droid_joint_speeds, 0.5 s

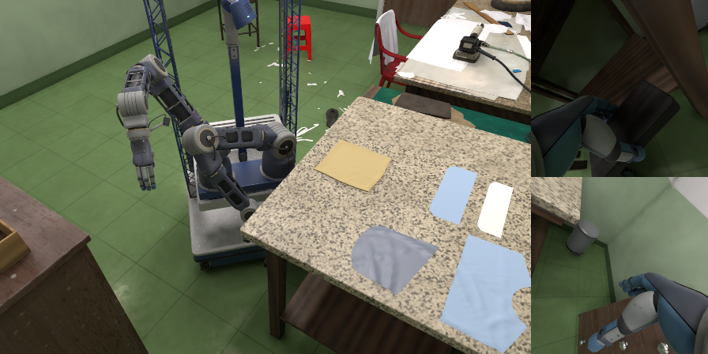R joints -45 -41 -52 112 -30 58 -2, 489 -325 844, 0 0 -100, 100 0 0, 81, tips 13 -10 103, 18 89 104, 3 90 105, -11 90 102. L joints -71 61 -39 137 136 -2 -27, 505 55 377, 0 0 -100, -45 -89 0, 60, tips 13 -3 105, 17 -76 106, 4 -76 105, -11 -76 102. Torso joints 145. Camera 1387 -137 1602, -72 13 -68, 20 98 -3

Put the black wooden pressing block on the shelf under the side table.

[0.00, 0.00, 0.00, 0.00, 0.00, 0.00, 0.00, 0.00, 0.000, 0.000, 0.000, 0.000, 0.000, 0.000, 0.000, 0.000, 0.000, 0.000, 0.000, 0.000, 0.17, 0.76, -0.36, -0.18, 0.12, 0.83, -0.28, 0.44, 0.000, 0.000, 0.000, 0.000, 0.000, 0.000, 0.000, 0.000, 0.000, 0.000, 0.000, 0.000, -0.001]
